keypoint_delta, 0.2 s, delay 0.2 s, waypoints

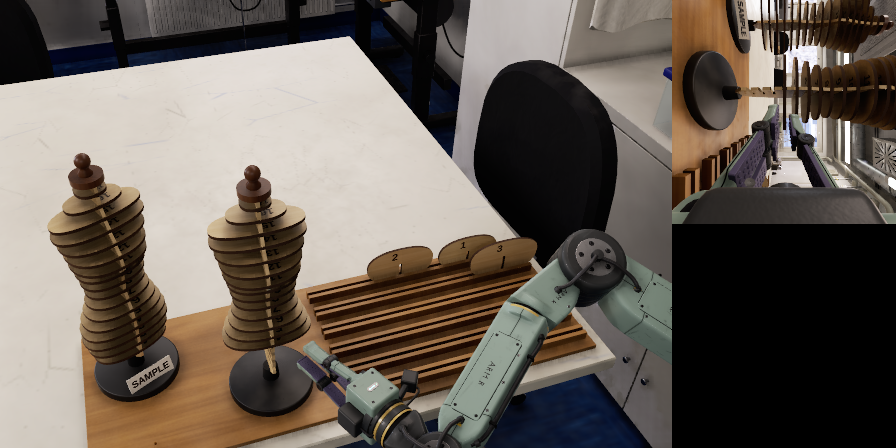R -33 813 701, -67 0 74, 0 -100 0, 12. Base. Camera 950, 0 62 78, 100 0 0

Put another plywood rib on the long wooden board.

R485500517501495500501504500 B500500500
